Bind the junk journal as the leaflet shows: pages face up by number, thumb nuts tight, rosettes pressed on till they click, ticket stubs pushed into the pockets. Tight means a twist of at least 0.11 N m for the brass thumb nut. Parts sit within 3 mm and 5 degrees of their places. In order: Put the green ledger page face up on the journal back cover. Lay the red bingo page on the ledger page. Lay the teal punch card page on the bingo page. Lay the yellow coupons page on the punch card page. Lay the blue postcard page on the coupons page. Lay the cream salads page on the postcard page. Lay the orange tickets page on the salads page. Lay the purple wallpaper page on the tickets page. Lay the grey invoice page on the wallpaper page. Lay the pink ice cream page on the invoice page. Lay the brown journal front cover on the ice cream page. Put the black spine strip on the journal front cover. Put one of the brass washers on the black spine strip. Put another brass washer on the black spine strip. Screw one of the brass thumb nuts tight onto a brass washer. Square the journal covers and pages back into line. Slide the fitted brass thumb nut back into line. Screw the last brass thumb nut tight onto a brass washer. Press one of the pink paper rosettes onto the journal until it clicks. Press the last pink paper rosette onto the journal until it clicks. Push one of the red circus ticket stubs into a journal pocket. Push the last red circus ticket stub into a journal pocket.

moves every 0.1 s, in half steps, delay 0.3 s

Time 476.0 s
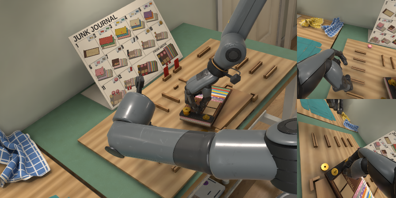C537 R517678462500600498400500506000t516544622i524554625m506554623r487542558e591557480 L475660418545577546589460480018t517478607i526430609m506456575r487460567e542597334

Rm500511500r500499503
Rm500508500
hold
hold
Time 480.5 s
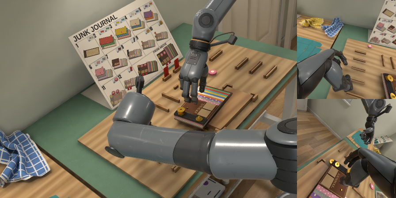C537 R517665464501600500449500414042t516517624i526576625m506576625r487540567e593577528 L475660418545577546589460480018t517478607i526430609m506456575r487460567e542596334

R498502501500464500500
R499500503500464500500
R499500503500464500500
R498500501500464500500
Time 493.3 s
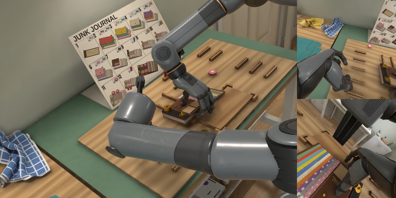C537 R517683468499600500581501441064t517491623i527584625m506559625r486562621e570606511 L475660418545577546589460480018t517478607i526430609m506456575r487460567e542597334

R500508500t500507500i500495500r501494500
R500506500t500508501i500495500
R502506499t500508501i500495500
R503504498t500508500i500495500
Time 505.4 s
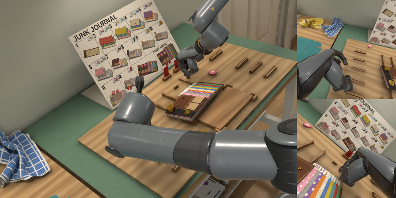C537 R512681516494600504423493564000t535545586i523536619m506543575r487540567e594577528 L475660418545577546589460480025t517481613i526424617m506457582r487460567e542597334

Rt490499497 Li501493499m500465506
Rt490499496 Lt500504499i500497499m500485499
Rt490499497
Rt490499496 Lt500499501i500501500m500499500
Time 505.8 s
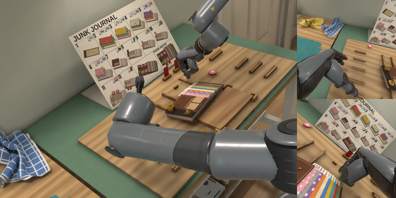C537 R512681516494600504423493564000t535545586i523536619m506543575r487540567e594577528 L475660418545577546589460480096t517511622i529397624m506398625r487460567e542597334

Rt490499497 L501500502497498499500t500499500i500499500m500499500
Rt490499496 L502500503496494501500t500498501i500501500m500501500
Rt490499497 L505498507492490503500m500501500
Rt490499496 L507498510488486503500t500497501i500503501m500503500
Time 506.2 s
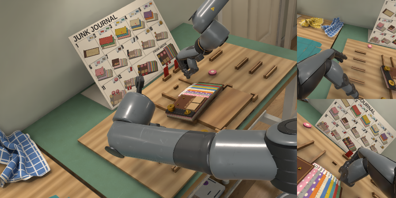C537 R512681516494600504423493564000t535545586i523536619m506543575r487540567e594577528 L475660418545577546589460481096t517512622i529396624m506394625r487460567e541597334

Rt490499497 L507498514483480504500m500503500
Rt490499496 L508500519482474505500t500496501i500504501
Rt490499497 L509500520478472507500
Rt490499496 L509498520476472507500t500489503i500506502m500505501r500500498
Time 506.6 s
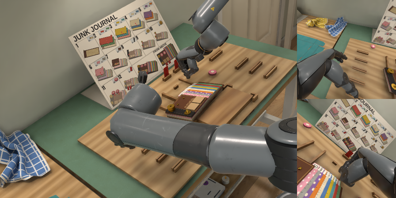C537 R512681516494600504423493564000t535545586i523536619m506543575r487540567e594577528 L476660420538582544592461494096t517510623i529397624m506396625r487460567e541596334

Rt490499497 L507498522477472506500t500497500i500503500m500505500r500500501
Rt490499496 L507500522477470506500i500503500r500500501e464482537
Rt490499497 L507500522477470509500i500501499m500504500r500500501
Rt490499496 L509498523477472509500t500498500i500500498m500505500
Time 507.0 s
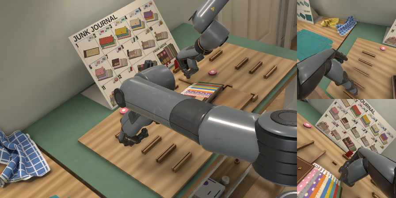C537 R512681516494600504423493564000t535545586i523536619m506543575r487540567e594577528 L477660424525590537592466519085t517502625i528402626m506400625r487460566e536594339

Rt490499497 L510500522477472506500t500495500i500501498
Rt490499496 L510502522477472506500t500497499i500503498m500505500
Rt490499497 L509502523477472506500i500499499m500505500
Rt490499496 L509500523477470506500t500497500i500502500m500505500
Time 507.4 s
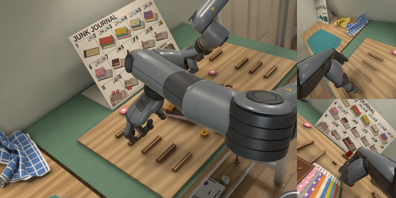C537 R512681516494600504423493564000t535545586i523536619m506543575r487540567e594576528 L479660428513596525587477544079t517501624i528407626m506406625r487460567e528590349

Rt490499497 L509500523477470506500t500496500i500503500m500504500
Rt490499496 L509500523480470506500t500496500m500504500
Rt490499497 L509502523485470503500t500496500i500503500
Rt490499496 L507502522489468502500t499496500i500503500m500504500
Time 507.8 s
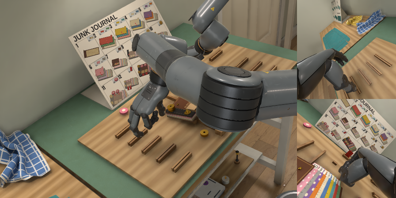C537 R512681516494600504423493564000t535545586i523536619m506543575r487540567e594576528 L481660433504599511575490565071t517498624i528409625m506411625r487460567e519588364

Rt490499497 L509502520493466500500t499496500i500503500
Rt490499496 L509502520497464499500i500503500m500503500
Rt490499497 L507502522500464500500t500497500i500504500
Rt490499496 L506502520500464500500t500497500m500502500e492504542
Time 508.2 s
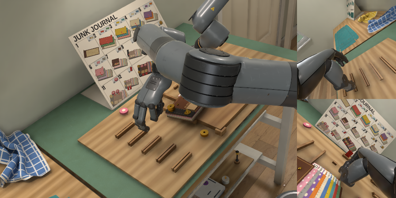C537 R512681516494600504423493564000t535545586i523536619m506543575r487540567e594576528 L483660438501600503557497582062t517493624i527413625m506416625r487460567e514588377

Rt490499497 L506504520500464500500t500496500i500504500m500502500e496496544
Rt490499496 L507502522500464500500t500494500i500502500m500504500r500500499e499492544
Rt490499497 L507500522500464500500t501484498i499507499m500509498r500500497e501492543
Rt490499496 L507500522500464500500t500498500i500503500m500503500r500500501e501494540
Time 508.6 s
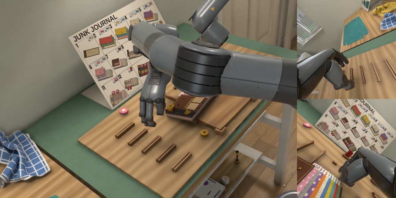C537 R512681516494600504423493564000t535545586i523536619m506543575r487540567e594577528 L484661442500600502532498595056t517490624i527417625m506418625r487460567e513588387

Rt490499497 L507502522500464500500t500495499i500504499m500503499r500499500
Rt490499496 L507502522502462499500t500504501i500501500m500498501r500500502e501504533
Rt490499497 L506502520502462499500t500502500
Rt490499496 L508500519500466500500
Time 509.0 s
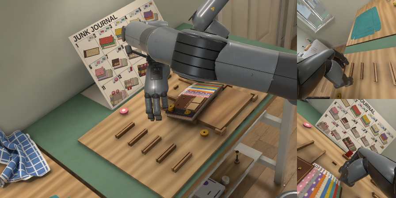C537 R512681516494600504423493564000t535545586i523536619m506543575r487540567e594576528 L486661448499600502505498600043t517482623i526422625m506423624r487460566e513588395

Rt490499497 L505500511500480500500
Rt490499496
Rt490499497 L500500500
Rt490499496
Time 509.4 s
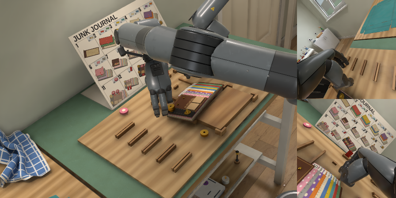C537 R512681516494600504423493564000t535545586i523536619m506543575r487540567e594577528 L488661452499600502481498598044t517484623i526423625m506422625r487460567e512589400

Rt490499497 L501500502500498500500m500501500
Rt490499496 L503500508500484500500
Rt490499497 L506502515500470500500
Rt490499496 L507502517500464500500
Rt490499497 L507500517500464500500
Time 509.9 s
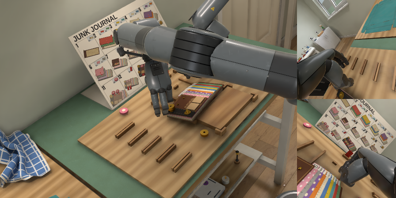C537 R512681516494600504423493564000t535545586i523536619m506543575r487540567e594577528 L488661452499600502479497598044t517484623i526423625m506423625r487460567e512590401

Rt490499496 L507500517500464500500
Rt490499497 L507502517500464500500
Rt490499496 L508500519500464500500
Rt490499497 L506500520502462499500
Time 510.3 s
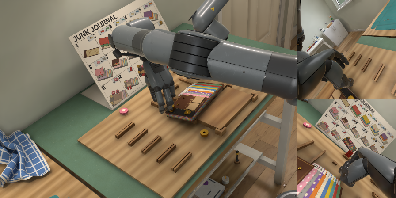C537 R512681516494600504423493564000t535545586i523536619m506543575r487540567e594577528 L489662457498600502451498587044t517484623i526423625m506423625r487460567e511594404

Rt490499496 L505502518502462499500
Rt490499497 L506502515500464500500
Rt490499496 L507502517500464500500e498504501
Rt490499497 L505500518500464500500
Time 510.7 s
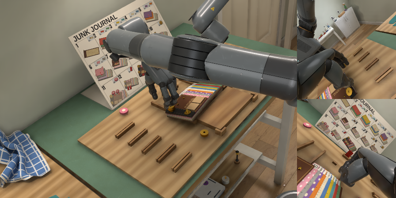C537 R512681516494600504423493564000t535545586i523536619m506543575r487540567e594577528 L490662461498600501431498572044t517484623i526423625m506423625r487460567e511597406

Rt490499496 L507502517500464500500
Rt490499497 L506504515499464498500
Rt490499496 L505504514498464497500
Rt490499497 L505504514495464496500
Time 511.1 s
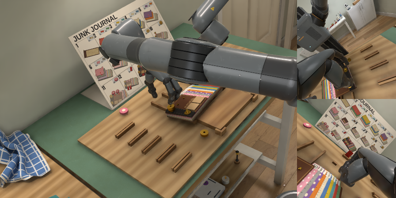C537 R512681516494600504423493564000t535545586i523536619m506543575r487540567e593576528 L491662465498600500414498551044t517484623i526423625m506423625r487460567e510599406

Rt490499496 L505506514494464495500
Rt490499497 L503506515493466493500
Rt490499496 L503506515493466493500
Rt490499497 L505508514493466493500
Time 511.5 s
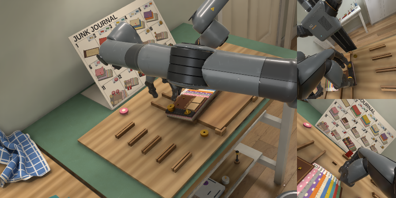C537 R512681516494600504423493564000t535545586i523536619m506543575r487540567e593576528 L492664469501600496403502522044t517484623i526423625m506423625r487460567e510602406

Rt490499496 L505508514494466492500
Rt490499497 L503506512493464493500
Rt490499496 L502508513493466493500
Rt490499497 L503508512494468495500
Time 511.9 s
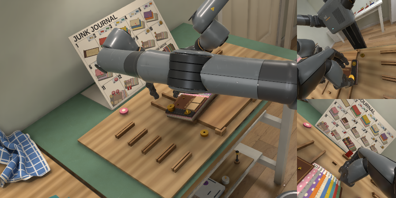C537 R512681516494600504423493564000t535545586i523536619m506543575r487540567e593576528 L493665471508599492400508499044t517484623i526423625m506423625r487460567e509606406

Rt490499496 L502512511495472496500
Rt490499497 L503512508497478495500
Rt490499496 L501516504498486497500
Rt490499497 L501518502499492498500
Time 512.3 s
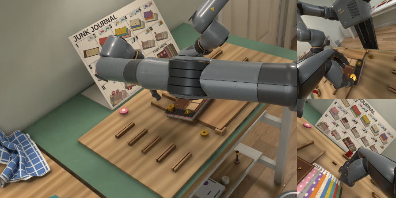C537 R512681516494600504423493564000t535545586i523536619m506543575r487540567e593576528 L493667474515598489404511474044t517484623i526423625m506423625r487460567e508608404

Rt490499496 L501520502
Rt490499497 L500520500
Rt490499496 L500518500
Rt490499497 L500514500
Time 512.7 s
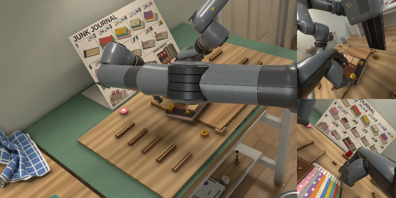C537 R512681516494600504423493564000t535545586i523536619m506543575r487540567e593576528 L493670475518598489407513465044t517484623i526423625m506423625r487460567e508610404

Rt490499496 L500510500
Rt490499497 L500506500
Rt490499496
Rt490499497
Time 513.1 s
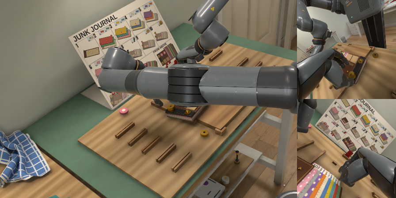C537 R512681516494600504423493564000t535545586i523536619m506543575r487540567e593576528 L493674475518598489407513465044t517484623i526423625m506423625r487460567e508612404

Rt490499496
Rt490499497
Rt490499496
R500502500t490499497 L500500500
R500504500t490499496 L502502499t500499500
R500508500t490499497 L502506499
R502512499t490499496 L502510499m500501500
R502514499t490499497 L502514499i500501500e501498502
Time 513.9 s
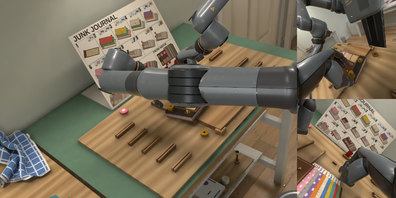C537 R512682516494600504423493564000t535545586i523536619m506543575r487540567e593577528 L493675475518598489407513465044t517484623i526423625m506423625r487460567e508612404

R501516497t490499496 L503514498
R500518500t490499497 L503514498
R500518500t490499496 L503514498
R502516499t490499497 L504514499
